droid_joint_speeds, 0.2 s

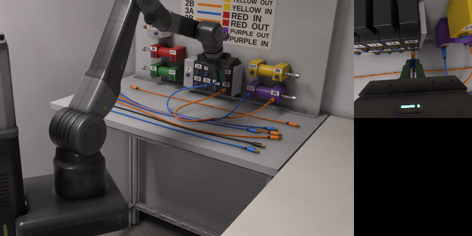R joints -31 41 64 2 45 -3, 684 309 113, 42 28 -87, 55 -83 0, 12. Torso joints 366. Base. Camera -150 -1106 565, 39 85 -36, 91 -41 4

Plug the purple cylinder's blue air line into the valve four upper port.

[0.00, 0.01, -0.02, 0.00, 0.01, 0.00, 1.00, 0.000, 0.000, 0.000, 0.00]
